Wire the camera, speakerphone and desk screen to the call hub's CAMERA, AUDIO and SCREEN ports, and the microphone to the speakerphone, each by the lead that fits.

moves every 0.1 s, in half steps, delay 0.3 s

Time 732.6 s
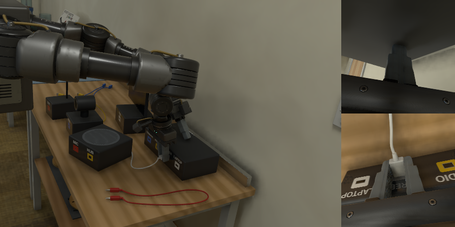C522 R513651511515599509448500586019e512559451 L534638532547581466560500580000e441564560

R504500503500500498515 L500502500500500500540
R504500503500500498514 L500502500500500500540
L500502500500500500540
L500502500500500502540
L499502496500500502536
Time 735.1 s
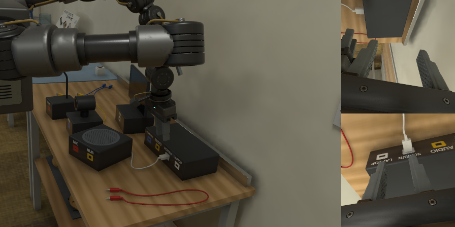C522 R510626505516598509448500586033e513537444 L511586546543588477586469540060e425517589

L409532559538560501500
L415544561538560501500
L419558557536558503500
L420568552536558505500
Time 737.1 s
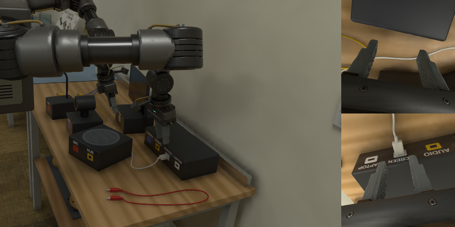C522 R510632510515598509448500586033e513540449 L459637581526596510536500407060e413532613

L505536503e500546510
L508544502e502558511
L508546500e505550503
L508540500e509534496
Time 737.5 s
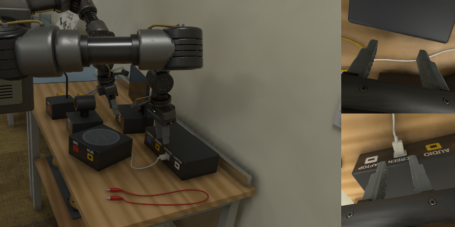C522 R510632510515598509448500586033e513540449 L459640581526596510536500407060e413534613

L502534500
L502522500
L502516500
L504508503
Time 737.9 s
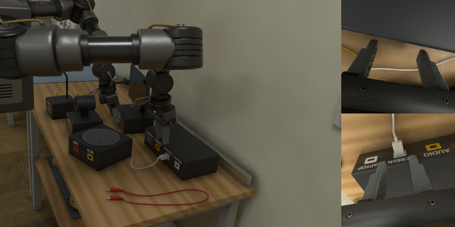C522 R510632510515598509448501586033e513540450 L461650581525596510536500407060e414544613

L504502503
L505500503
L509500504
L511500504
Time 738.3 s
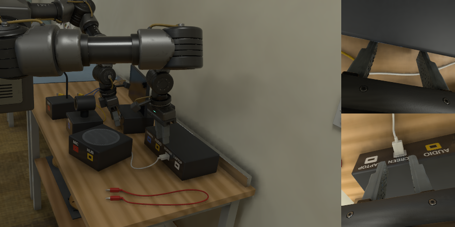C522 R510632510515598509448500586033e513540450 L462653582526596510536500407060e415547613

L513500505
L521498506
L527496509
L531498510
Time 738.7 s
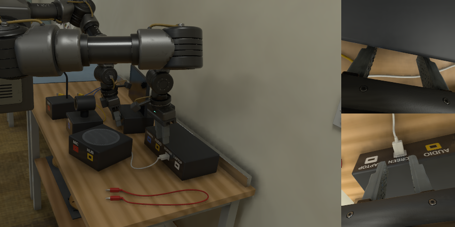C522 R510632510515598509448500586033e513540450 L463653582525596510536500407060e415547613

L531498510
L527498509
L526496511
L525498509
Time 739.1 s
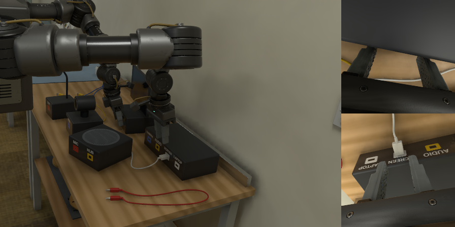C522 R510632510515598509448501585033e513540450 L465653583524597509536500407060e416547612

L521500508
L517500507
hold
hold
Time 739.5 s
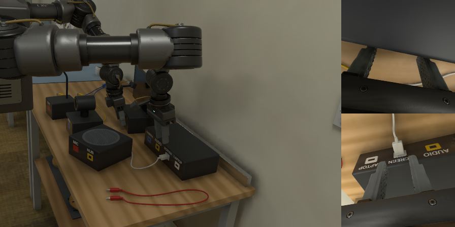C522 R510632510515598509448501586033e513540450 L467653584524597509536500407060e416547611

L509484504
L508468502
L500442498
L495418497e484434507
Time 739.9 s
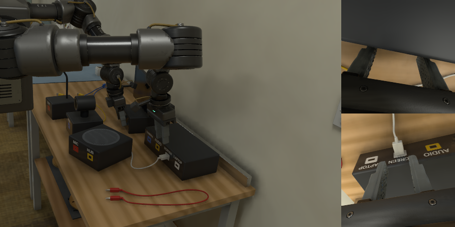C522 R510632510515598509448500586033e513540450 L468653584524597510536500407060e417548611

L489414496e482430507
L487430495
L493452496
L498470500
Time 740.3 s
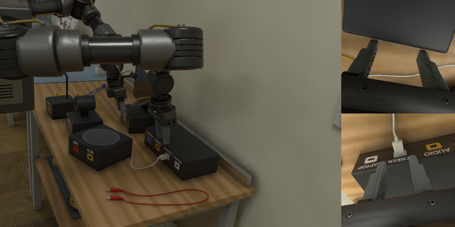C522 R511632510515598509448500586033e513540449 L467640584525596510536500407060e415539612

L500486500
hold
hold
hold
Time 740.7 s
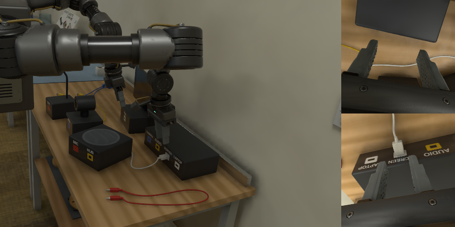C522 R510632510515598509448500586033e513540450 L466631583526596510536500407060e412531613

B500500505
B500500519
B500500537
R497498504 L495500503 B500500546
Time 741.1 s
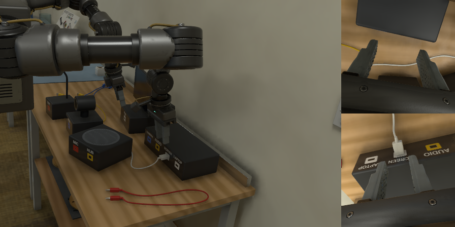C522 R510632510515598509448500585033e513540450 L465630583526596510536500407060e412530613

R497498505 B500500543
B500500528
L503498496
R504502493 L505498493
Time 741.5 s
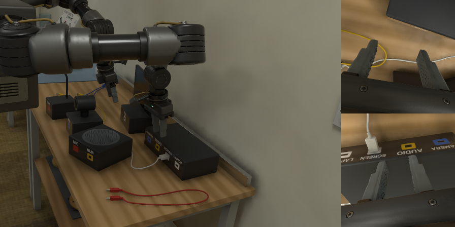C522 R507632525514598510439500580033e515540462 L454630593524596513546500411060e400530616

hold
hold
hold
R485488513502498502503 L489502506496488499460
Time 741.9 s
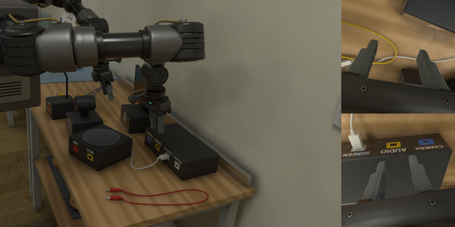C522 R505632529514598511437500578033e516540470 L451630595524596514549500413060e393530618

R473476525503496507500 L480502506492474500460
R454464546506494513500 L470502508484454501460
R436454565507492518500 L461504513477436502500
R421452582508490520500e480480547 L455506513475422503472
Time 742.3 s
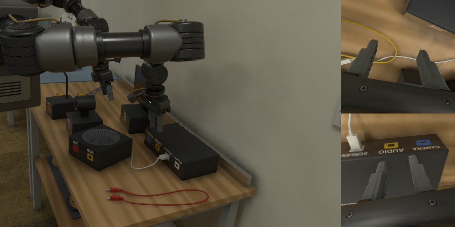C522 R503630531512599512436499577033e515540470 L449631596523596513554499416060e393530618

R411456588510488522500e477484555 L457506512475414505500
R408462592510488522500e474496560 L461504511476410509500
R408472594512488523500e471506564 L463502511478410510500
R408492596512488523500e469522565 L463506513479410512500
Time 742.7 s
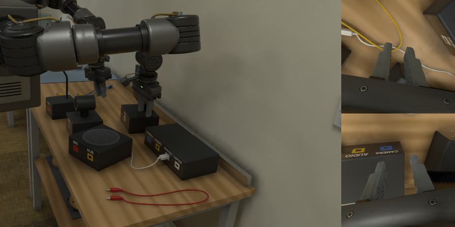C522 R489621545499599517432487573036e513536477 L441632598517598507587489451019e387533623

R409508598512490523500e464534568 L463506513481408513500
R408520596512490523500e462546566 L460506515484408517500
R409524590514490521500e462548560 L461504513486410518500
R415526581513490519500e460548557 L461508511490414518500
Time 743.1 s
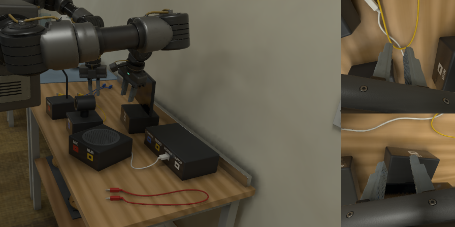C522 R470617565481595524430470565036e506537491 L433632601507600499598493518018e380536627

R425526571511492516500e461546551 L461512511492422519500
R440524555509494514500e468540539 L466516509495440515500
R455524540508496512500e477534524 L472520509496458511500
R477516524507498507500 L485518505499476506500
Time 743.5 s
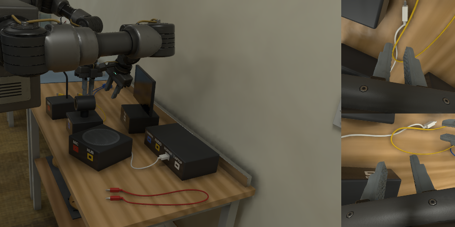C522 R451622584466589529431455557036e498547505 L425634604497600491568508573018e375540630

R492510511 L496516499
hold
hold
L500500500
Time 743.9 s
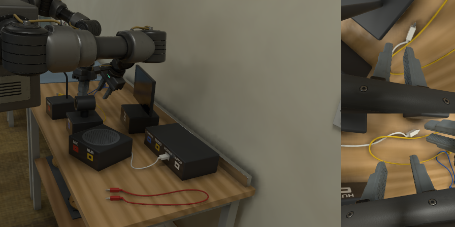C522 R443626591458585532433447553036e492553511 L420638605494599488545514588018e372544631

hold
hold
L499504504
L498510512498502502500
L493518523493504503500
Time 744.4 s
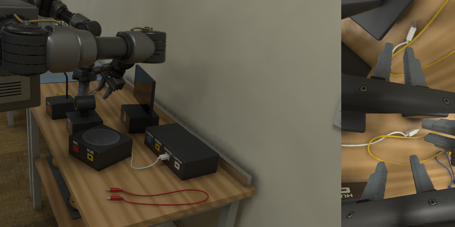C522 R443626592459585533433447553036e492554511 L420639605494599488545514588018e372545631

L488524532491508504500
L483532535491510504500
L481538533491510506500
L483544523491508506500
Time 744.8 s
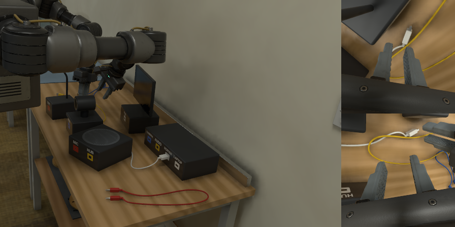C522 R443626591459585533433447553036e492554511 L419641608492599485547517587018e372546631

L485546513493506503500e505522497
L489542502496504501500
L493534496
L493526493
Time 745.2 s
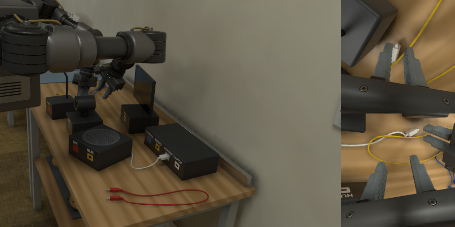C522 R443626591459585533433447553036e492554511 L416650614487597479552525582018e372551631

L495516495
L499506496
hold
hold
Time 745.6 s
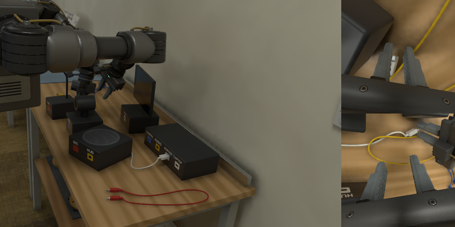C522 R443626591459585533433447553036e492554511 L414657614486597478552526581018e373555631

L498504498500500500482
hold
hold
hold
hold
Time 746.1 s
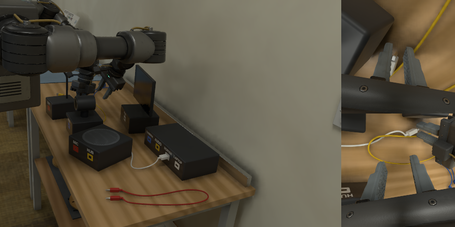C522 R443626591459585533433447553036e492554511 L414657614487597479552525581018e372555631

hold
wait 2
R500500500500498500500 L502484498
L505468497498504498500
R500498500 L516458493491522482500
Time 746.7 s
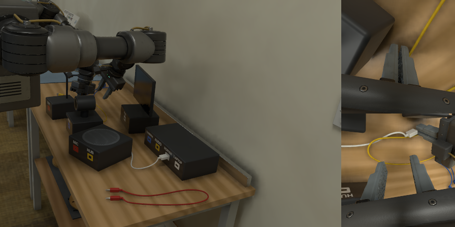C522 R443626591459585533433447553036e492554511 L414657614486597478552526581003e372556631

L527460487485540464500
L534468482481552451500
L538476481482556446500
L540480483487558440500
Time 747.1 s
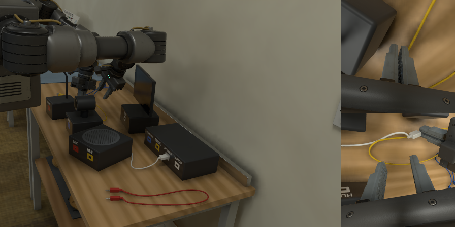C522 R444626591458585532433447552036e492554511 L416651613492597476563524574003e370552632

L540482483492558437500e445508511
L538482483497556434500
L536484485503552433500
L536484483508550430500
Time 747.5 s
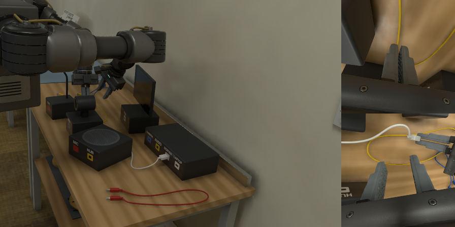C522 R443626592458585532433447552036e492554511 L424646609517591463592498540003e359552635

L538482483510546431500
L542480486514544429500
L541480488518538432500
L537482489520530441500e482524498
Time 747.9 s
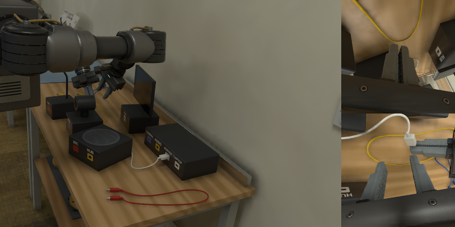C522 R443626592458585532433447552036e492554511 L432642605543578454588453502003e348556637

L531484488518522451500e492520498
L525488489511516463500
L518492489507510477500
L509496494504504489500
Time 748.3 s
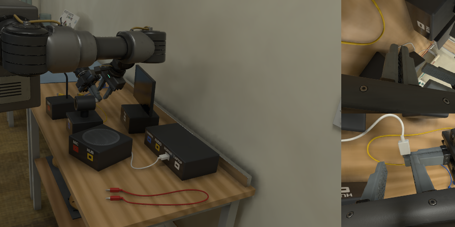C522 R443626592458585532433447552036e492554511 L440638603562560449556421474003e342562637

hold
L500500500
hold
hold
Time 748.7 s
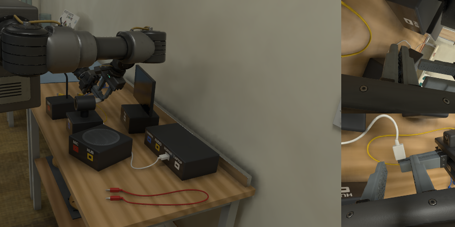C522 R443626592458585532433447552036e492554511 L444636601567553448541415467003e342565636

R498504502
R493508505
R488518510498500498500
R484524511499500496500
R479530512499502494500
R482532511499502494500
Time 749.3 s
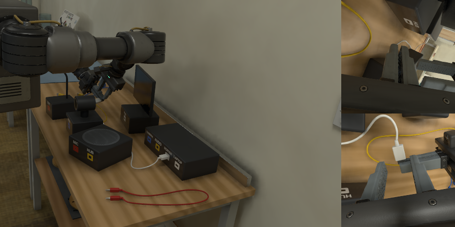C522 R443627592458585532433447552036e491554512 L444637601567553448542415467003e342565636

R486530509
R490524508
R493518505
R497512504500500500500
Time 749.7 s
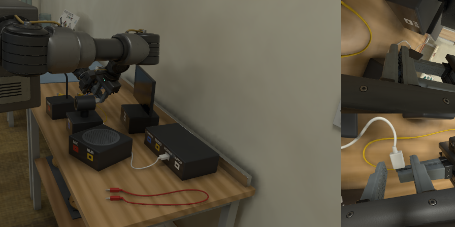C522 R439633595462587531431450553036e486557516 L443637601567553448542415467003e342565636

R500506502
R498502500
hold
hold
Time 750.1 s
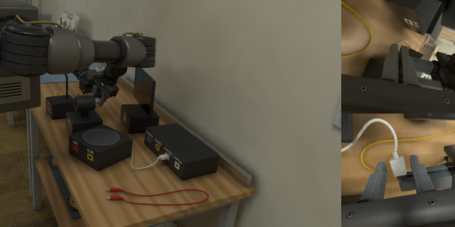C522 R438637596462587531431451553036e484560518 L444637601567553448542415467003e342565636

R500500500500500500464
hold
hold
R500500498
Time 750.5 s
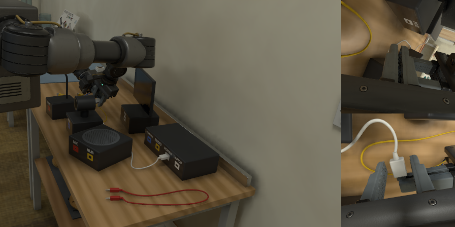C522 R437638596462587531431451553036e484560518 L444637601567553448542415467003e342565636

hold
hold
L500500500500500500519
hold
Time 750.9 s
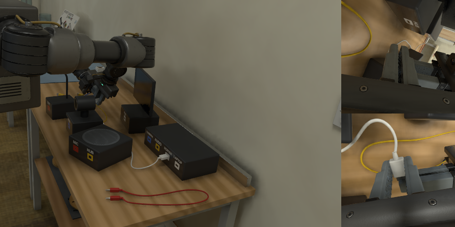C522 R437638596462587531431451553019e484560518 L443637601567553448542415467003e342565636

hold
hold
hold
hold
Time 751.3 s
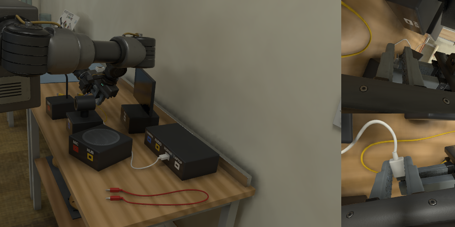C522 R437638596462587531431451553019e484561518 L444637601567553448542415467020e342565636

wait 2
R502496498503492496500
R503492496508480491500
R505486495513462484500e499466504
R507480493519446477500e497452505
R510476492524432472500e497446505 L498496502
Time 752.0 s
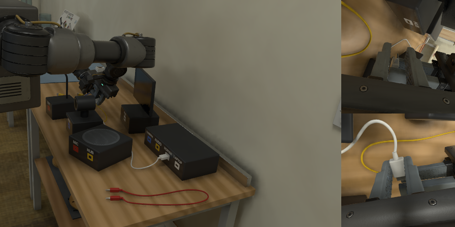C522 R438637596462587531430451551019e484560518 L444637601567553448542415467022e342565636

R510472492526426471500e495444503 L491494502
R512468492524424470500 L482484511
R514464493526424471500 L469462522503500505500
R512470490524422470500 L471422525507500505500
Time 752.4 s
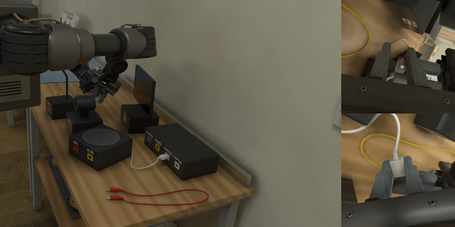C522 R439634595464589529410459515019e484552519 L444635601567552447541415468024e342564636

R513474488522422472500 L474394517510502510500
R513474488520422473500e483442503 L482378511515504515500
R513476486520422473500e482442500 L490372508518504520500
R515478487520422473500e484446499 L495374505520504520500
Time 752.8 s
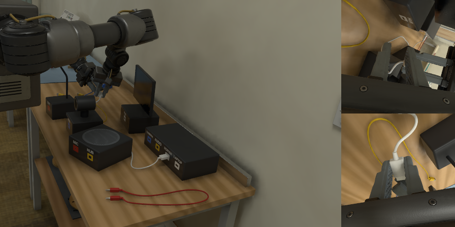C522 R441628593468591526411481457019e482540519 L439627605566555449543416466022e336558637

R515480485519422475500e486454497 L500378500520504522500
R517478485519420477500e493464495 L511378496522504525500
R518482481517418477500e500476492 L522384490523504527500
R522482480515418476500e500478492 L544394486523504527500
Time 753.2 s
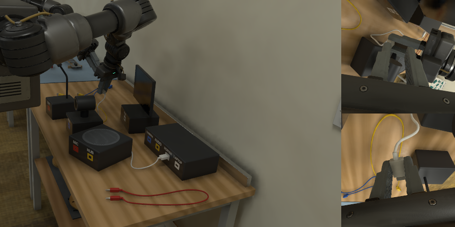C522 R444623590473594522448505415019e479529520 L436601607558568455552427455022e333539636

R524486480514418478500e500478492 L565408480523506527500
R524492482514420480500e499482494 L583428472523506527500
R522498482514418480500e503488495 L599450464525506527500
R522500480512418480500e503492495 L610474461525504527500
